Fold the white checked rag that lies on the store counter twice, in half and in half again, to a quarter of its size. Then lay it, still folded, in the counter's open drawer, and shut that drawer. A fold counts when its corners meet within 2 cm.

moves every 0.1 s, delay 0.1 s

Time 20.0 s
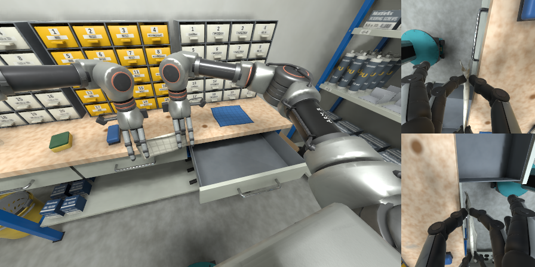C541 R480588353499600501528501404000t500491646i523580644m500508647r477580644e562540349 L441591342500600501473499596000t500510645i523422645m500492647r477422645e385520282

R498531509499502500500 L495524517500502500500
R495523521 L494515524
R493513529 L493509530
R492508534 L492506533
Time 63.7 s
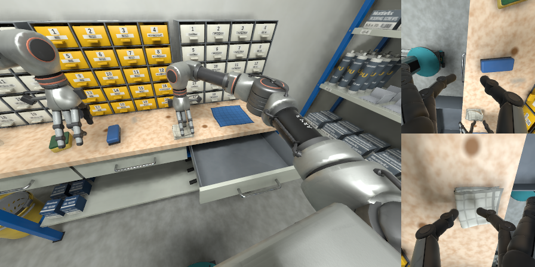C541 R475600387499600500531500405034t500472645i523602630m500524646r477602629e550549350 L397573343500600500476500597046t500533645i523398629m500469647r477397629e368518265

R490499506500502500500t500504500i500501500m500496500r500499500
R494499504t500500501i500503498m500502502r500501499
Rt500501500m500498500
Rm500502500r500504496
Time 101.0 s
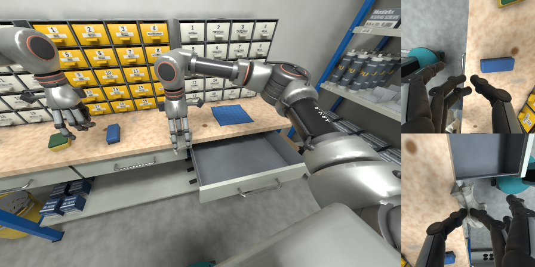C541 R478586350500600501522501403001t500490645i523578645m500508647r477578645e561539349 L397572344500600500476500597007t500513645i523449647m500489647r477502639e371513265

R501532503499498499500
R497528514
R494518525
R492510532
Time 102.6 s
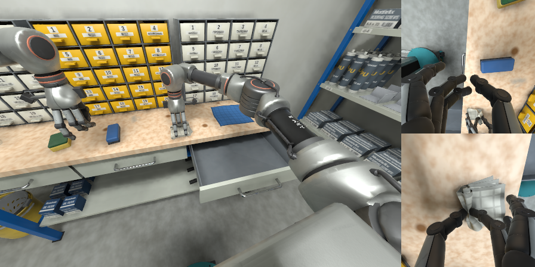C541 R471603387501600499524499403001t500490645i523578645m500508647r477578645e544549349 L397572344500600500476500597007t500513645i523449647m500489647r477502639e371513265

Rt500509496i500502499m500485493r500501499
R499499501t500501498i500510495m500495497r500510494
R499498502t500491500i500518489m500508499r500517490
R499498502t500487500i500518489m500513500r500519488
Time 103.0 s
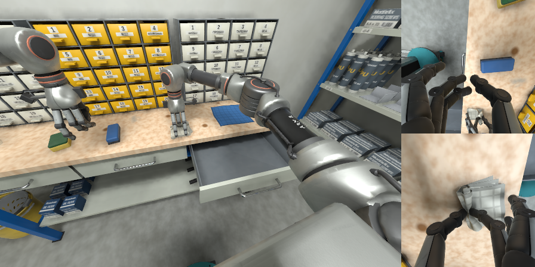C541 R470603387501600500524500403001t500489645i523583642m500508647r477583642e544548349 L397572344500600500476500597007t500513645i523449647m500489647r477502639e371513265

R499498502t500486500i500513491m500515500r500516489
R500497502t500491500i500508494m500509500r500510492
R500491502t500496500i500506495
R499482502
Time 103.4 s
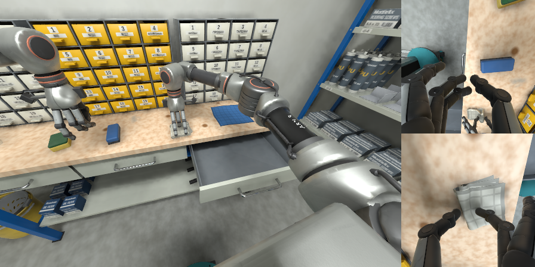C541 R470602388501600500524500403028t500476645i523599632m500522646r477601630e543548349 L397572344500600500476500597007t500513645i523449647m500489647r477502639e371513265

R499481502
R499489501
hold
hold
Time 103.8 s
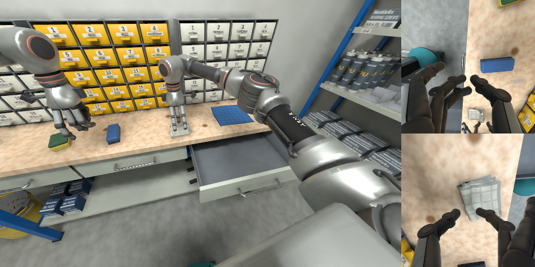C541 R470595389501600500524500403029t500476645i523603629m500522646r477602629e541545348 L397572344500600500476500597007t500513645i523449647m500489647r477502639e371513265

R508501498502494502500t500497500m500503501
R515501495505487503500t500495500m500505501
R518501494506485503500
R517501494506485503500
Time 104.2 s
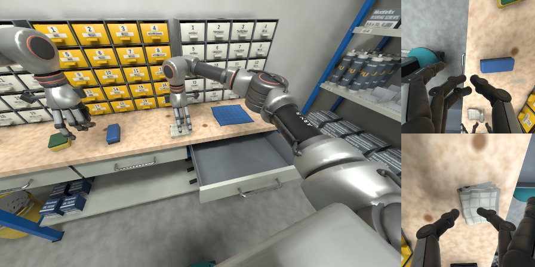C541 R474596387498600505536505407034t500473645i523603629m500525647r477602629e548545349 L397572344500600500476500597007t500513645i523449647m500489647r477502639e371513265

R516502494506485504500t500499500
R516502494506485504500
R516503495505486503500
R514505496504488502500
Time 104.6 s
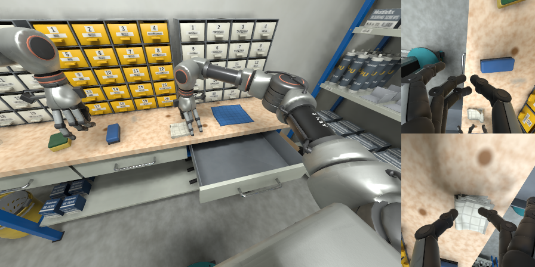C541 R482597385489598514558518420038t500471645i523603629m500527647r477602629e566546349 L397572344500600500476500597007t500513645i523449647m500489647r477502639e371513265

R508508497502493501500
R503510499
R500508500
R500503500
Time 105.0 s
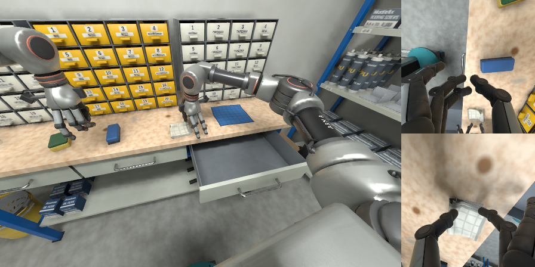C541 R484600384487598515563520425038t500471645i523603629m500527647r477602629e570548349 L397572344500600500476500597007t500513645i523449647m500489647r477502639e371513265

hold
hold
R499505501497500498500
R498511503495500496500
R498511502
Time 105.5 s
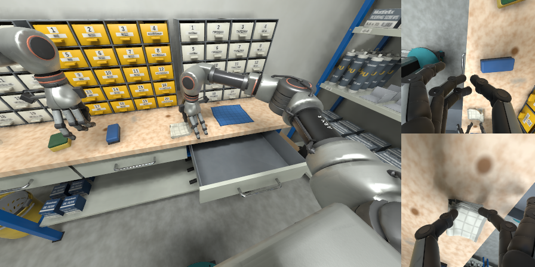C541 R484601384489598513563518424038t500471645i523603629m500527647r477602629e569548349 L397572344500600500476500597007t500513645i523449647m500489647r477502639e371513265

R499507501
hold
hold
R500501500
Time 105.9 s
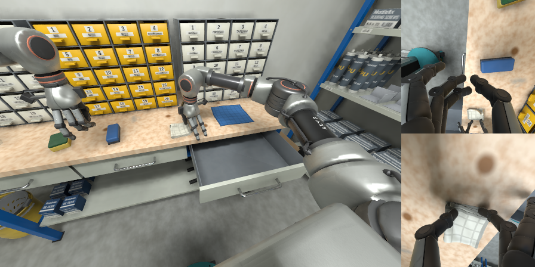C541 R483604385491599511563514424038t500471645i523603629m500527647r477602629e566550350 L397572344500600500476500597007t500513645i523449647m500489647r477502639e371513265

hold
hold
Rm500501500
Rt500490501
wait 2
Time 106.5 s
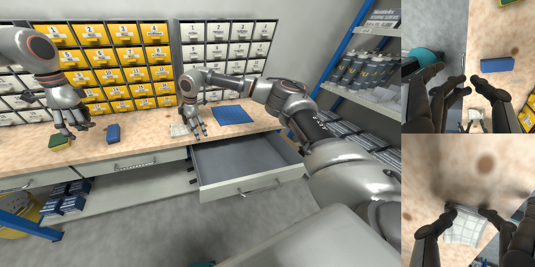C541 R484605385491599511563514424041t500468646i523603629m500527647r477602629e567550350 L397572344500600500476500597007t500513645i523449647m500489647r477502639e371513265

Rt500492500
Rt500493500
Rt500493499
Rt500494499
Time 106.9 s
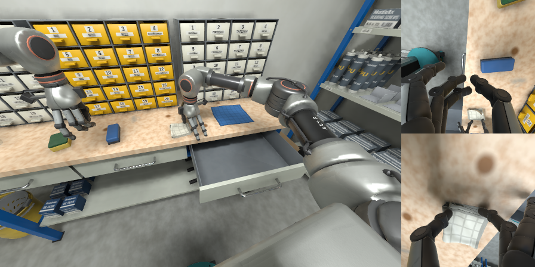C541 R483605385491599511563514424050t500459646i523603629m500527647r477602629e567550350 L397572344500600500476500597007t500513645i523449647m500489647r477502639e371513265

hold
hold
hold
R500494500e499493500
R500490500
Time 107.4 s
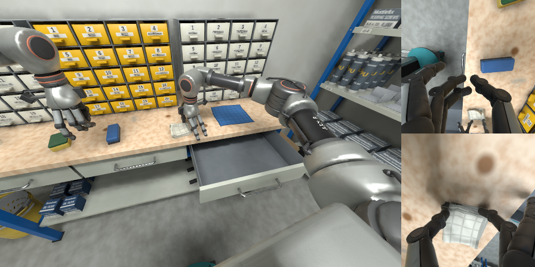C541 R484605385491599511563514424055t500454645i523603629m500527647r477602629e567550350 L397572344500600500476500597007t500513645i523449647m500489647r477502639e371513265

R500492500
hold
hold
hold
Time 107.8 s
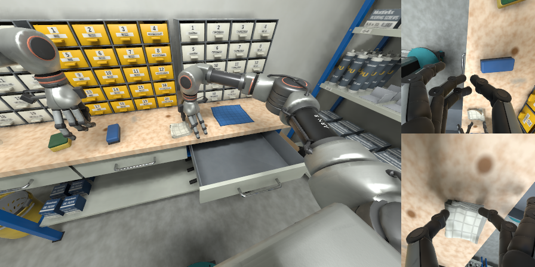C541 R484602385491599511563514424055t500454645i523603629m500527647r477602629e567548350 L397572344500600500476500597007t500513645i523449647m500489647r477502639e371513265

hold
R500495500t500501500m500499500
R500490500t500507500m500495500
R502491498498503498500t500512500
R503496497495507496500t500512500m500495500
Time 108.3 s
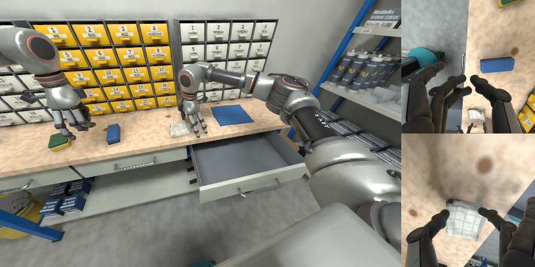C541 R483600385491599511563514424053t500455645i523603629m500526647r477602629e567547349 L397572344500600500476500597007t500513645i523449647m500489647r477502639e371513265

R503501497495507496500t500512500m500495500
R503504497496506497500t500512500m500495500
Rt500512500
R501501500t500512500
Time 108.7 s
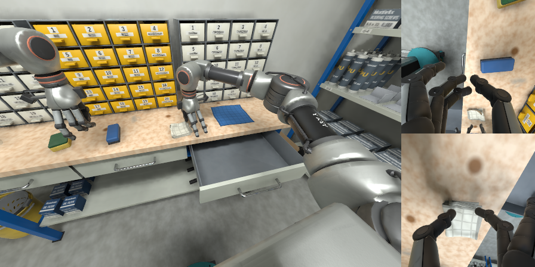C541 R485599383497600505556506417033t500469645i523603629m500520647r477602629e564546350 L397572344500600500476500597007t500513645i523449647m500489647r477502639e371513265

Rt500503499i500499501m500494498r500499501
R500500500t500502500i500500501m500499500r500500501
Rt500501500m500499500
Rt500506499i500498502m500495499r500498502
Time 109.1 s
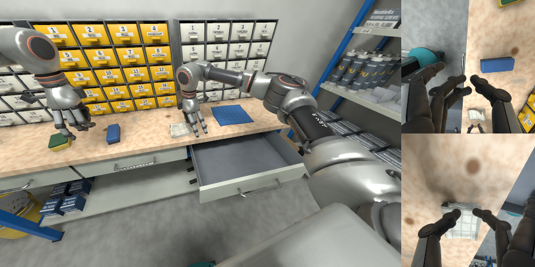C541 R485600383497600504555505417021t500477645i523603629m500516646r477603629e564546350 L397572344500600500476500597007t500513645i523449647m500489647r477502639e371513265

Rt500502500i500499500m500501500r500499500
Rt500502500m500499500
R500501500i500502498m500504501r500502499
R501510499t500501500i500502498
